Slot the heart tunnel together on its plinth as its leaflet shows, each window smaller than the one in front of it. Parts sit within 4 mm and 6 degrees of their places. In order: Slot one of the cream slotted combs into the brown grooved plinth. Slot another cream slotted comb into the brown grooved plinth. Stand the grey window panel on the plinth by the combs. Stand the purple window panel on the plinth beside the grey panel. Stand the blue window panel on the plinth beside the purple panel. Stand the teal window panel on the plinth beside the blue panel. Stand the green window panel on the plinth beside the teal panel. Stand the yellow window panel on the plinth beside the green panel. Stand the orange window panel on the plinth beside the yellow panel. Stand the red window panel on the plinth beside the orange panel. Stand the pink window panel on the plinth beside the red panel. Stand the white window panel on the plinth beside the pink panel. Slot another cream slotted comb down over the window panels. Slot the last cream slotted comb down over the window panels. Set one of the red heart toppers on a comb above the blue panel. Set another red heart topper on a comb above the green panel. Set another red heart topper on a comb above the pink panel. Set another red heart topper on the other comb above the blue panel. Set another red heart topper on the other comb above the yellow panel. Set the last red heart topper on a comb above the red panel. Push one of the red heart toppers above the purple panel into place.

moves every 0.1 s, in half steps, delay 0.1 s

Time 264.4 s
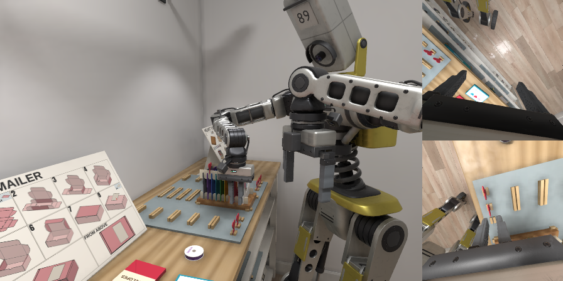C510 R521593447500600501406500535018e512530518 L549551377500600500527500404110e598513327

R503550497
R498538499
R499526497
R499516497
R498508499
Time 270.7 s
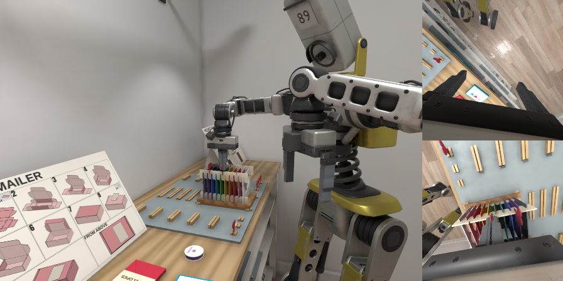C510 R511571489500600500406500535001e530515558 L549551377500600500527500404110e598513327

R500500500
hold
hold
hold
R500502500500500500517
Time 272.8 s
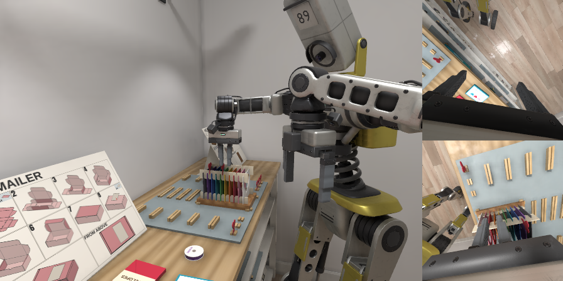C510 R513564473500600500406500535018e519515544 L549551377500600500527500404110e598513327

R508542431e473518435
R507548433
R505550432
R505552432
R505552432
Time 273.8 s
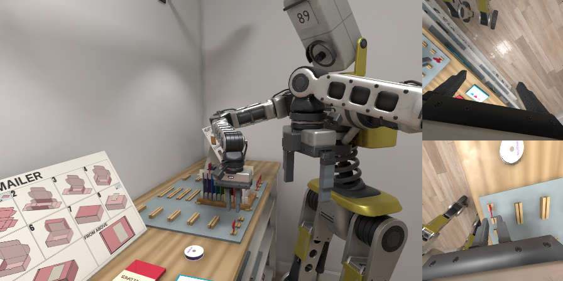C510 R517593436500600501406500535018e512531506 L549551377500600500527500404110e598513327

R498542499
R500530500
R498518499
R500510500
R500504500
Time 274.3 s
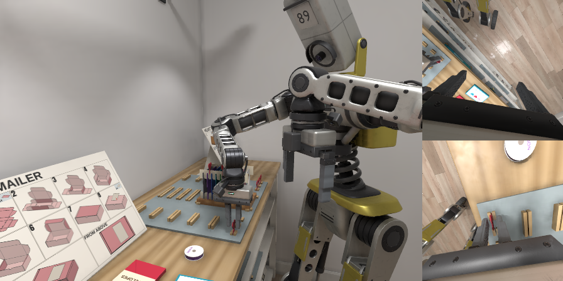C510 R517603435500600500406500535018e513535506 L549551377500600500527500404110e598513327

hold
hold
R500500500499500502482
hold
hold
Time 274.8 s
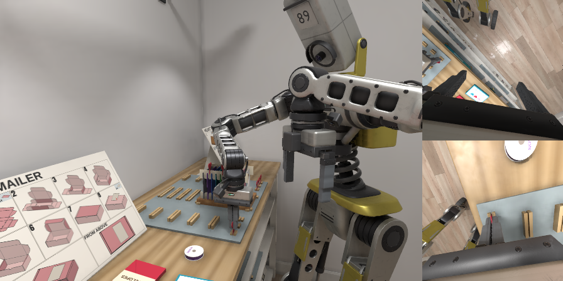C510 R517603435499600500406499535001e513535506 L549551377500600500527500404110e598513327

R500500500
hold
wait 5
R500496500
R500490500
R500480500
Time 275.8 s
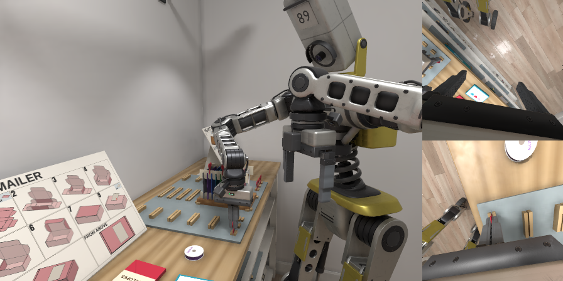C510 R517602435499600500406499535001e513535506 L549551377500600500527500404110e598513327

R500470500
R500458504
R500448513
R504446530
R508446545
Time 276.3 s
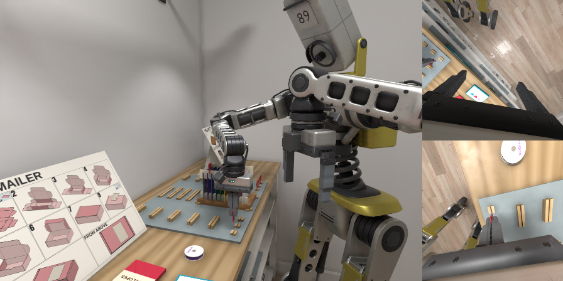C510 R517590438499600500406499535001e511529510 L549551377500600500527500404110e598513327

R509450553501500498500
R508450554
R509452557
R508452559
R508452559
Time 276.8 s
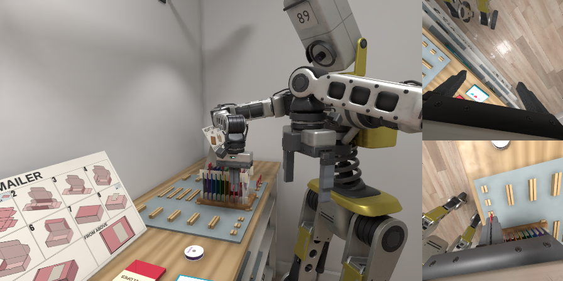C510 R520576454499600500406500535001e512522526 L549551377500600500527500404110e598513327

R509450557
R511454558e517466554
R510458560
R510468564
R510482569
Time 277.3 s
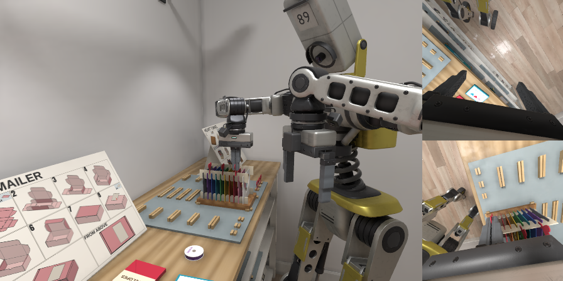C510 R522564469499600500406500535001e516515539 L549551377500600500527500404110e598514327

R508496563
R505504551
R504512535
R503518521
R501516512
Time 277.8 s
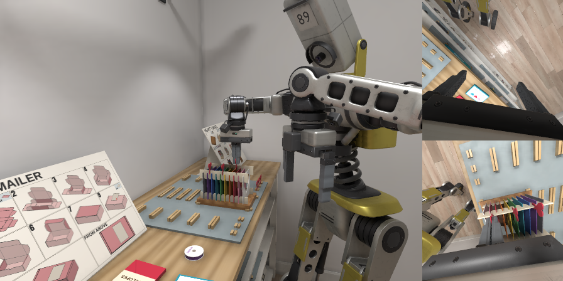C510 R524565483500600500406500535001e527514555 L549551377500600500527500404110e598514327

R500512504
hold
hold
R500500500
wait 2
R500502500
R500504500
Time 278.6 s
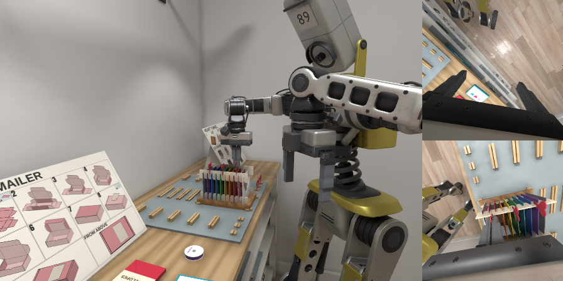C510 R524567484500600500406500535001e527515556 L549551377500600500527500404110e598514327

R500506500
R500508500
R500508500
R500508500
R500508500
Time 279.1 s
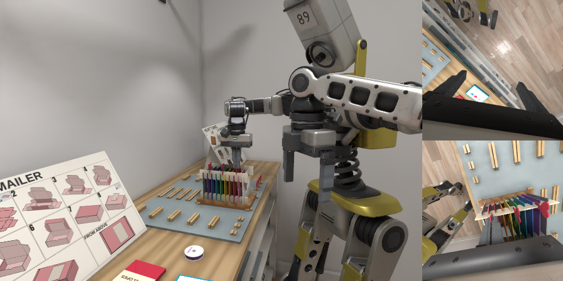C510 R524569484500600500406500535001e527516556 L549551377500600500527500404110e598514327

R500506500
R501506498
R501508498
R500506500
R500504500
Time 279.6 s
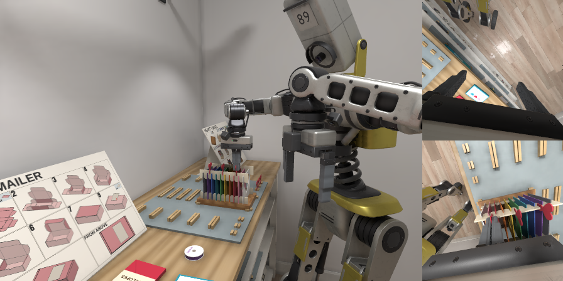C510 R524571484500600500406500535001e527517555 L549551377500600500527500404110e598514327

hold
hold
hold
R500500500499500502517
hold
hold
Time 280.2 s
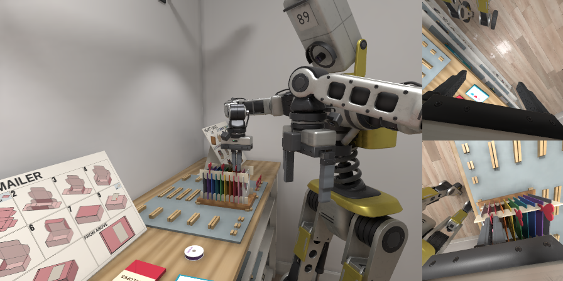C510 R524571484499600500406499535018e527517556 L549551377500600500527500404110e598514327

hold
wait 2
R500496500
R500490500
R500478500
R500466500
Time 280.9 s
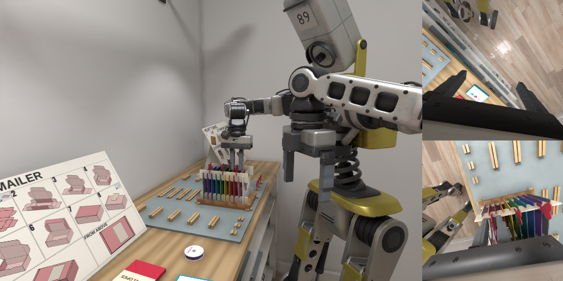C510 R524569484499600500406499535018e527516556 L549551377500600500527500404110e598514327

R500462500
R500466500
R499478502
R500490500
hold
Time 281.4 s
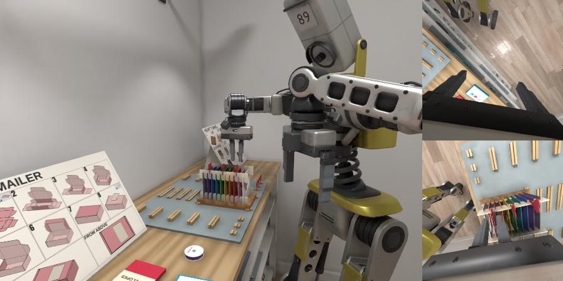C510 R524561484499600500406499535018e527513556 L549551377500600500527500404110e598514327

hold
hold
B496500500
B485500500
R502500501 B471500500
B457500500
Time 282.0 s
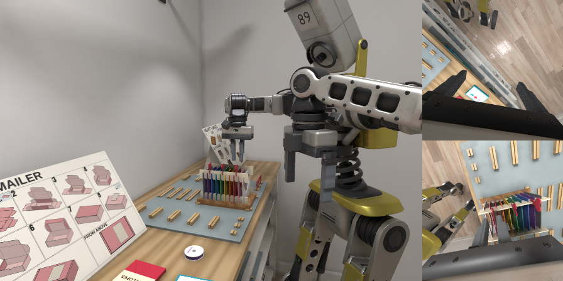C510 R527562485499600500406500535018e533513557 L553551378500600500527500404110e604514328

B448500500
B444500500
B445500500
B451500500
B462500500
